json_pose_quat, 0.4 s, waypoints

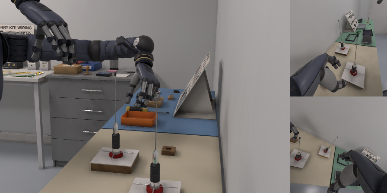R 508 -61 349, 0 0 -100, 100 0 0, 96, tips 15 -12 123, 21 106 124, 4 106 125, -13 107 122, -28 104 102. L 577 230 179, -23 -38 -90, -86 52 0, 46, tips 18 -16 124, 24 -77 125, 5 -77 125, -10 -41 62, -21 -40 55. Camera 1081 -710 450, -43 87 -23, 89 45 1
{"right": {"position": [0.508, -0.061, 0.349], "rotation": [0.001, -0.707, -0.707, 0.000], "gripper": 0.096, "thumb": [0.015, -0.012, 0.123], "index": [0.021, 0.106, 0.124], "middle": [0.004, 0.106, 0.125], "ring": [-0.013, 0.107, 0.122], "little": [-0.028, 0.104, 0.102]}, "left": {"position": [0.577, 0.230, 0.179], "rotation": [0.198, 0.479, -0.848, 0.110], "gripper": 0.046, "thumb": [0.018, -0.016, 0.124], "index": [0.024, -0.077, 0.125], "middle": [0.005, -0.077, 0.125], "ring": [-0.010, -0.041, 0.062], "little": [-0.021, -0.040, 0.055]}}

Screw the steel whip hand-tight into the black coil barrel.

{"right": {"position": [0.509, -0.060, 0.349]}, "left": {"position": [0.571, 0.257, 0.198], "rotation": [0.199, 0.478, -0.848, 0.109], "gripper": 0.050, "thumb": [0.016, -0.014, 0.125], "index": [0.024, -0.079, 0.125], "middle": [0.006, -0.079, 0.125], "ring": [-0.010, -0.041, 0.064], "little": [-0.021, -0.038, 0.058]}}
